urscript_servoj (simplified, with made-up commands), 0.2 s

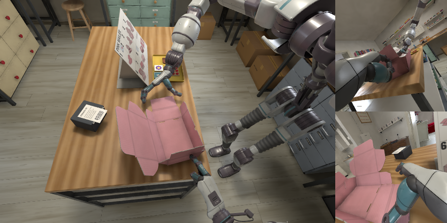R joints 104 76 -117 116 71 5 65, 596 -231 863, 1 82 -57, 100 -1 0, 119, tips 22 -44 131, 30 159 131, 6 160 132. L joints 32 52 -21 106 127 -52 -81, 574 180 850, 15 -66 -74, -18 72 -67, 0, tips 44 -96 117, 40 -138 149, 8 -50 80. Torso joints 458. Base. Camera 774 295 1574, -21 -52 -83, -96 29 6
right: servoj([1.8214, 1.3327, -2.0449, 2.0319, 1.2315, 0.0812, 1.1357])
right: rq_move(0)
right: set_thumb([0.022, -0.044, 0.131])
right: set_index([0.030, 0.159, 0.131])
right: set_middle([0.006, 0.160, 0.132])
left: servoj([0.5502, 0.9048, -0.3699, 1.8518, 2.2096, -0.9044, -1.4093])
left: rq_move(255)
left: set_thumb([0.044, -0.096, 0.117])
left: set_index([0.040, -0.138, 0.149])
left: set_middle([0.008, -0.050, 0.080])
set_torso([0.458])
set_base([0.000, 0.000, 0.0000])

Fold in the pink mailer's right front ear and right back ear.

right: servoj([1.7963, 1.3303, -2.0201, 2.0289, 1.2602, 0.0811, 1.1086])
right: set_index([0.030, 0.160, 0.130])
right: set_middle([0.006, 0.160, 0.131])
left: servoj([0.5758, 0.9241, -0.4152, 1.8584, 2.1378, -0.8808, -1.3749])
left: set_thumb([0.045, -0.096, 0.117])
left: set_index([0.036, -0.098, 0.156])
set_base([0.000, 0.000, -0.0001])
